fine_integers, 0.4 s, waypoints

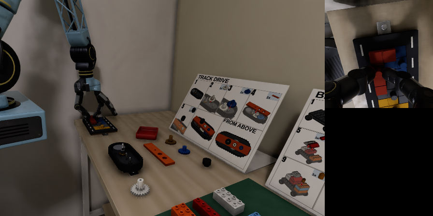R 438 196 51, 9 -2 -100, 91 -41 9, 9, tips 0 -17 176, 30 105 171, 0 15 179, -30 106 171. Camera 45 -665 316, 69 68 -24, 71 -70 6
43819,19563,5060,25849,16624,1066,857,0,-1733,17613,3034,10498,17098,0,1455,17855,-3034,10581,17075

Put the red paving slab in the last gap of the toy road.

43827,19599,4770,25852,16621,1082,0,0,-1344,17501,3034,10492,17104,0,732,17609,-3034,10630,17086
